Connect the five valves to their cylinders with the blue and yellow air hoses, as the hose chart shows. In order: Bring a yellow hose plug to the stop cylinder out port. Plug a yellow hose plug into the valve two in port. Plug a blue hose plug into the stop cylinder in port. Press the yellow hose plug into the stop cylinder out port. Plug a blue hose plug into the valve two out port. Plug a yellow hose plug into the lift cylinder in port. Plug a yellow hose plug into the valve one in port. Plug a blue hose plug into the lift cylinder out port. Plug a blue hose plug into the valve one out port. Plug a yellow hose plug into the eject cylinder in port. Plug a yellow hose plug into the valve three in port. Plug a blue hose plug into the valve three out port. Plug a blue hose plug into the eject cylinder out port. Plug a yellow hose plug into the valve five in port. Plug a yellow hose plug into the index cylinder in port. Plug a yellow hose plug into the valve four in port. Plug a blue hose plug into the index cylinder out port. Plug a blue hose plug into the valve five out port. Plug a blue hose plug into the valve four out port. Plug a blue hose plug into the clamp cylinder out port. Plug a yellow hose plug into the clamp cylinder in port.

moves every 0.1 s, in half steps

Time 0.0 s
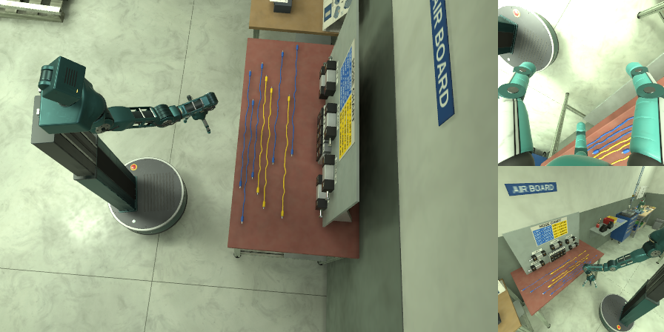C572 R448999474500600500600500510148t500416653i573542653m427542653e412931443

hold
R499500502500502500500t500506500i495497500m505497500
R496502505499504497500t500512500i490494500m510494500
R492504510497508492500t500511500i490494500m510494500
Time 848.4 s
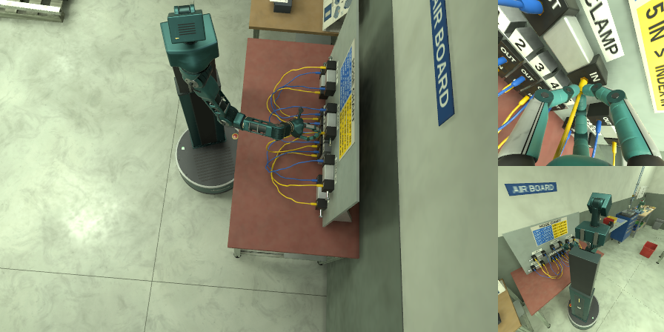C572 R601968442594533493510453412006t500488652i510506653m490506652e488951455

Rt500501500
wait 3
R515500500
R518500498t500502499
Rt500503499i499500500m502499500
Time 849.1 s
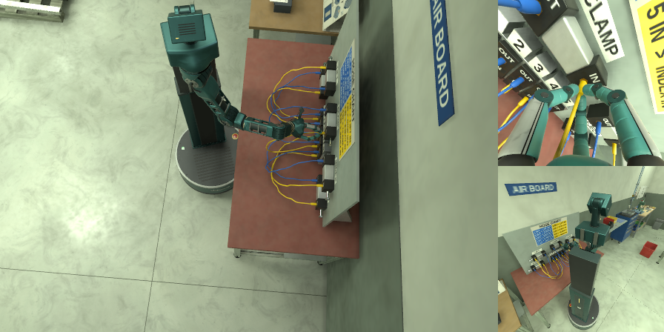C572 R602968442594533493510453412009t500487653i511506653m489506653e489951454

hold
Ri498499499
Rt500505498
Rm504498498
Ri498499499m505497498
Rt500505498
Rt500506498m505497498
Ri497498499
R512500498t500506497m505497497
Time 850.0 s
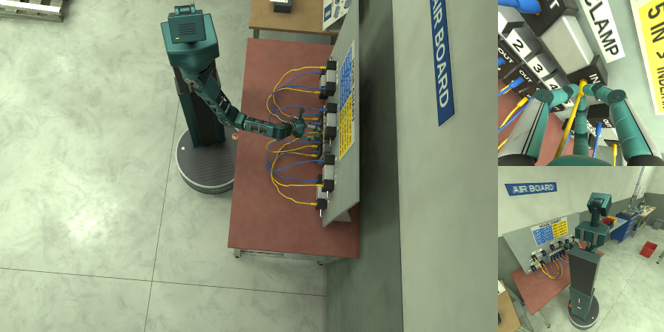C572 R603968442594533493510453412009t500487653i511506653m489506654e489951454

R515500500t500506497m506497497
Rt500507497i497498498
Rm506496497
R514500497t500507497
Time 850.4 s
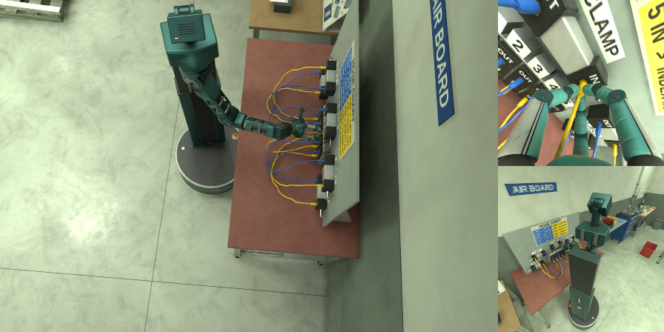C572 R603968442594533493510453412009t500487653i510506653m489506653e490950454

Rm507496497
hold
Rt500508497i496498499
Rm508496496
hold
Rt500508496
R518500498m508495496
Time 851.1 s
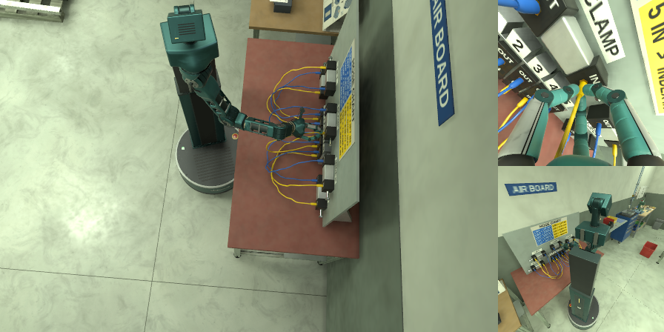C572 R603968442594533493510453412008t500488653i510506653m489506653e490950454

R520500499t500509496
R520500499m509495496
Ri496497498
Rm509495495
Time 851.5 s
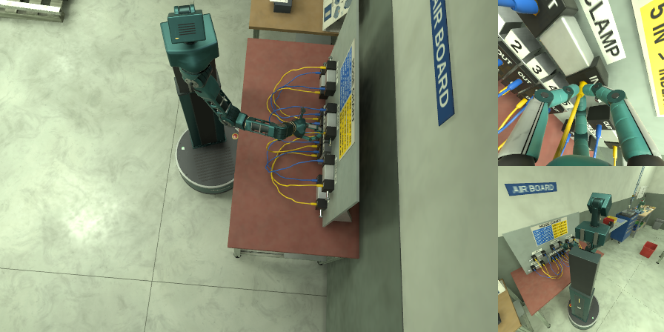C572 R604968442594533493510453412008t500488653i510506653m489506653e491950454

hold
Rt500510496i495497498m510494495
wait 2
R510500497t500504496i501500498m505497496
R503500499t500501496i503502498m503498496
R496498499t500500496i504502498m502499496
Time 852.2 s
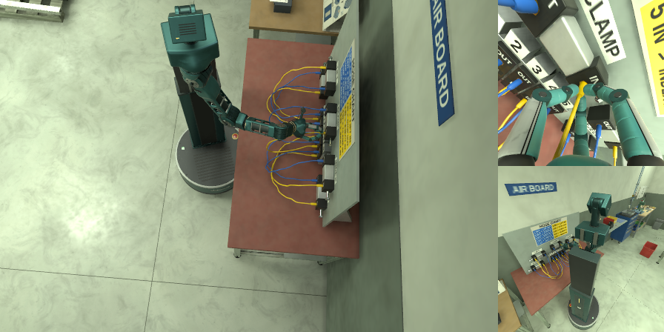C572 R604968442594533493510453412011t500486651i512507651m489507652e490950454

R487492501t500500497m501499497
R478476502500500506500t500500498i503502501m501500497
R471460502499500513500t500499500m500500499
R467450502500498511500t500496502m497502501
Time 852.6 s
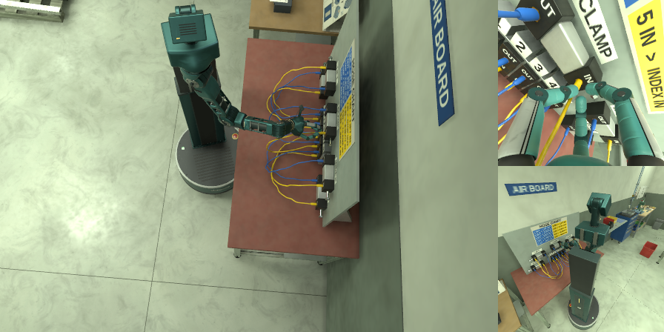C572 R599962442592538493513453413013t500486649i515509652m489506649e489951454

R462450504502496507500t500491503i505503501m491505503
R450452513501494496500t500487503i509505501m487508504
R436452520500492485500t500483501i514508500m484509502
R423458526499490480500t500482501i516509500m483510501
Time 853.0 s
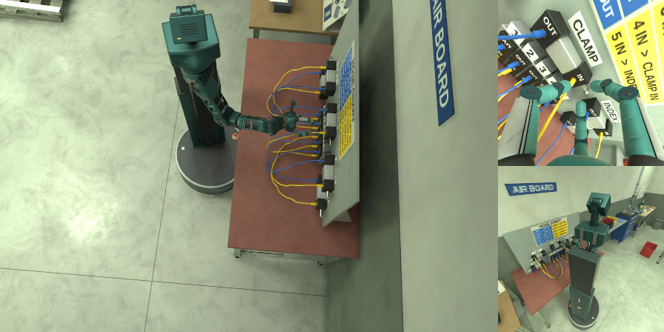C572 R588952445594533498515453413042t500470652i525514652m475514652e483953455

R418460528500488478500t500482500i517510500m483510500
R418468532500486478500t500482500i517510500m483510500
R422474534501484481500t500482500i516509500m483510500
R427480534500480483500t500482500i516509500m483510500
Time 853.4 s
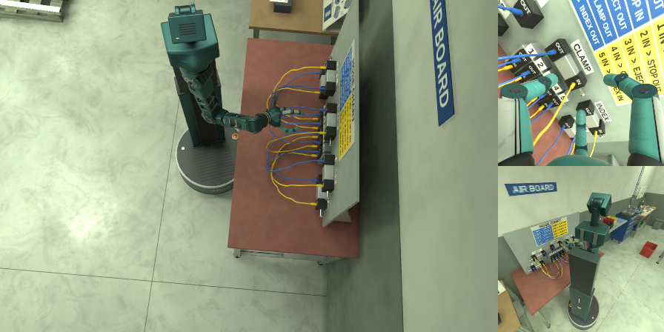C572 R571945452598520508517451415087t500447653i545526653m455526653e469957461

R429482534502478484500t500482500i516509500m484509500
R435486535503478486500t500482500i517510500m484509500
R444490534503480488500t500483500i517510500m484509500
R460494525501484492500t500485500i516509499m484509499
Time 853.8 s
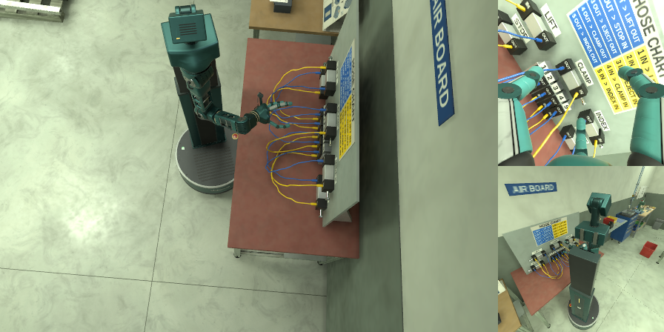C572 R557942459597510523525450417134t500425653i565538653m435537653e459958466

R477498515500490494500
R491500507t500493500
Rt500495499i502501500m498501500
Rt500498499
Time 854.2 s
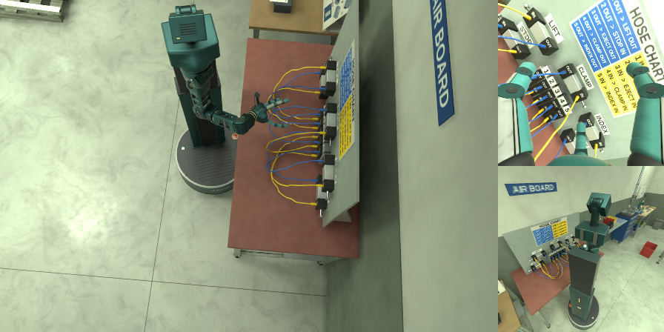C572 R555942461596508526526450418148t500416653i573542652m427542652e457958467

hold
Rt500501500
hold
hold
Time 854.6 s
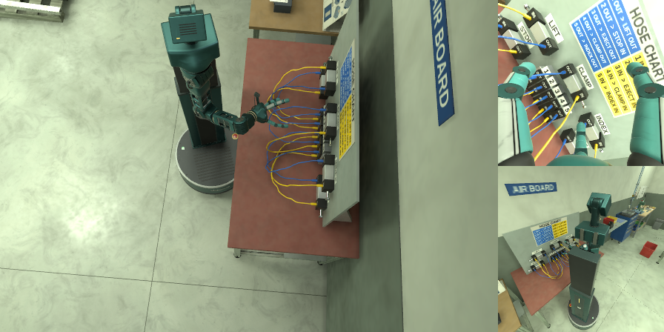C572 R555942461596508526526450418148t500416652i573542652m427542652e457958467

hold
hold
hold
hold
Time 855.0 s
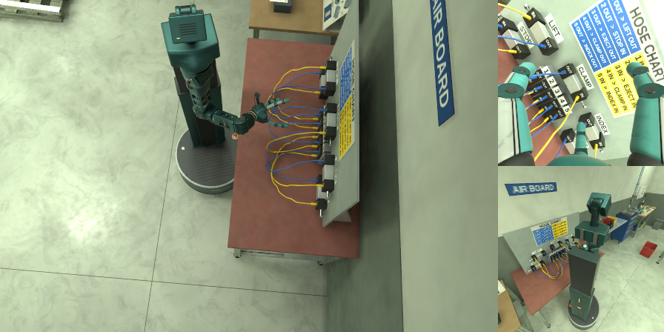C572 R555942461596508526526450418148t500416652i573542652m427542652e457958467

done
